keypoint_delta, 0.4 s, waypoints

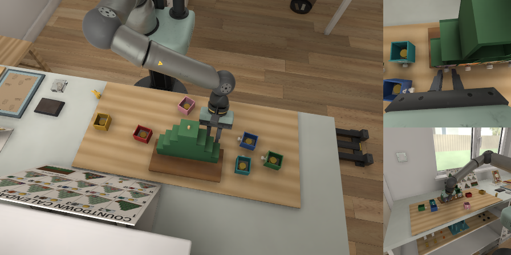R 88 774 345, -8 88 -46, -99 0 16, 22. Base. Camera 819, 2 89 46, 100 -2 0

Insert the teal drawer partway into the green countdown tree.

R500495507502501502502501502 B500501500
